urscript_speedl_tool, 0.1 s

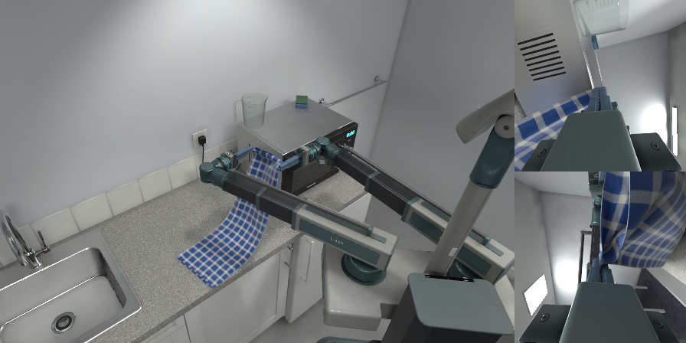R 104 872 1125, -79 2 -62, 2 100 1, 3. L -29 873 1253, 69 2 72, 12 -99 -8, 1. Camera 2107, 0 62 78, 100 0 0

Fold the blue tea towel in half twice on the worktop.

speedl(in_tool([0.001, -0.097, -0.006, 0.00, 0.00, 0.00]), a=5) # right
rq_move(254) # right
speedl(in_tool([0.022, 0.101, -0.003, 0.00, 0.00, 0.00]), a=5) # left
rq_move(255) # left
